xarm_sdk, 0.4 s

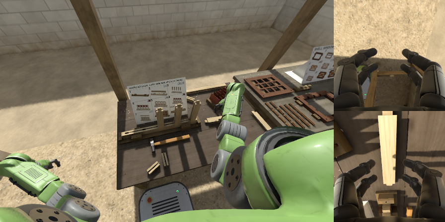R 501 -527 821, 0 0 -100, -100 6 0, 56, tips 19 -36 147, 18 36 147, -18 36 147, -18 -36 147. L 400 605 759, 9 12 -99, 100 0 9, 50, tips 18 33 147, 18 -33 146, -18 -33 146, -18 33 147. Base. Head -14 53. Camera 105 -19 1539, 59 -15 -80, -24 -97 0
right.set_servo_cartesian([500.8, -526.6, 821.1, -179.9, 0.1, -93.4])
right.set_gripper_position(375)
right.move_thumb(18.8, -35.6, 147.0)
right.move_index(18.4, 35.9, 146.8)
right.move_middle(-18.4, 35.7, 146.6)
right.move_ring(-18.4, -36.0, 146.8)
left.set_servo_cartesian([399.9, 604.7, 758.9, 174.8, -6.8, 90.8])
left.set_gripper_position(337)
left.move_thumb(18.4, 33.0, 146.6)
left.move_index(18.4, -33.0, 146.3)
left.move_middle(-18.4, -32.9, 146.4)
left.move_ring(-18.4, 33.1, 146.5)
base.move(0.0, 0.0, 0.0)
head.move(-14.1, 52.6)

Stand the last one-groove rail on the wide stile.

right.set_servo_cartesian([503.4, -524.9, 820.4, -180.0, 0.0, -93.4])
right.set_gripper_position(373)
right.move_index(18.4, 35.8, 147.0)
right.move_middle(-18.4, 35.6, 146.9)
right.move_ring(-18.4, -35.6, 147.0)
left.set_servo_cartesian([402.2, 605.7, 756.8, 174.8, -6.7, 90.8])
left.move_thumb(18.4, 32.9, 146.6)
left.move_index(18.4, -33.1, 146.2)
left.move_middle(-18.4, -33.1, 146.3)
left.move_ring(-18.4, 33.5, 146.5)
base.move(-0.4, -0.3, 0.0)
